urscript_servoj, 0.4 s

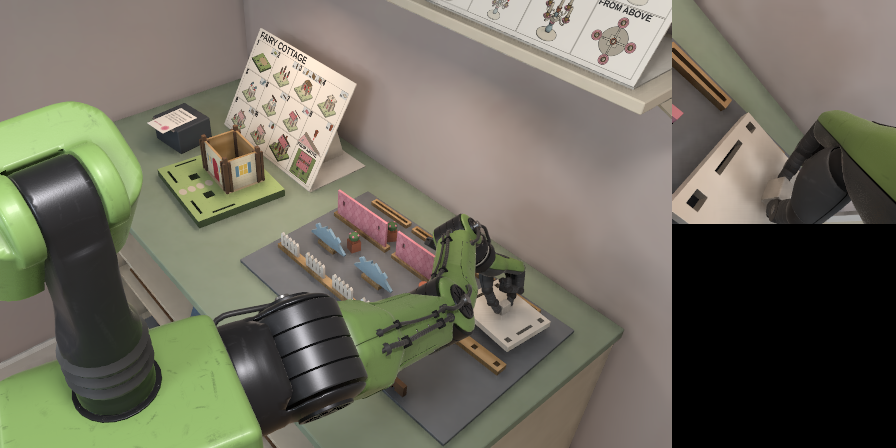R joints 27 48 36 -67 50, 363 -720 890, -36 -6 -93, 15 -99 0, 9, tips 15 30 124, 15 63 125, 7 45 63, -10 43 56. Torso joints 801. Base. Camera -313 -16 1859, 69 -33 -64, -43 -90 1
servoj([0.4729, 0.8433, 0.6370, -1.1721, 0.8681])
rq_move(230)
set_thumb([0.015, 0.030, 0.124])
set_index([0.015, 0.063, 0.125])
set_middle([0.007, 0.045, 0.063])
set_ring([-0.010, 0.043, 0.056])
set_torso([0.801])
set_base([0.000, 0.000, 0.0000])

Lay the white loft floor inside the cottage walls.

servoj([0.4691, 0.8502, 0.6699, -1.2144, 0.8666])
rq_move(255)
set_thumb([0.016, 0.047, 0.119])
set_index([0.018, 0.046, 0.119])
set_ring([-0.010, 0.043, 0.055])
set_base([0.000, 0.000, 0.0001])
